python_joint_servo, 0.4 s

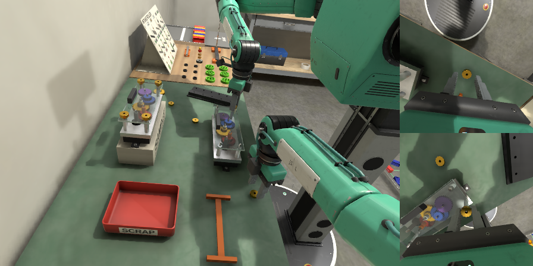R joints 80 34 -110 131 66 -77 -54, 356 -106 102, 0 -1 -100, -41 -91 1, 25. L joints 51 60 -94 136 49 -79 99, 311 232 39, -1 0 -100, -30 95 0, 42. Torso joints 709. Base. Camera 519 657 552, -5 -79 -62, -99 -2 10
right.servo_j([1.395, 0.601, -1.918, 2.294, 1.155, -1.349, -0.947])
right.gripper.move(0.025)
left.servo_j([0.892, 1.045, -1.646, 2.377, 0.849, -1.382, 1.723])
left.gripper.move(0.042)
torso.move(0.709)
base.move(0.000, 0.000, 0.000)

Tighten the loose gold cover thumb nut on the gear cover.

right.servo_j([1.275, 0.629, -1.799, 2.289, 1.122, -1.444, -0.145])
right.gripper.move(0.019)
left.servo_j([0.889, 1.043, -1.648, 2.374, 0.845, -1.380, 1.723])
torso.move(0.711)
base.move(0.000, 0.000, -0.001)
